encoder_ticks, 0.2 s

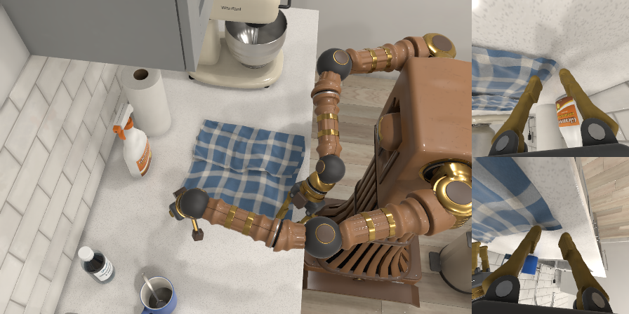R joints 102 -19 79 81 72 60 -116, 404 266 33, 39 39 -84, -71 71 0, 33. L joints 88 28 101 41 -83 -71 -35, 702 260 36, 33 -34 -88, 71 70 -1, 33. Torso joints 356. Camera 487 723 1118, 7 -51 -86, -99 -14 0
3207,1835,2951,2970,2872,2730,724,33,3049,2367,3197,2511,1105,1239,1647,33,356

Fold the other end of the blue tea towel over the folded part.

3181,1830,2952,2955,2851,2733,716,33,3038,2357,3197,2490,1107,1249,1631,33,358
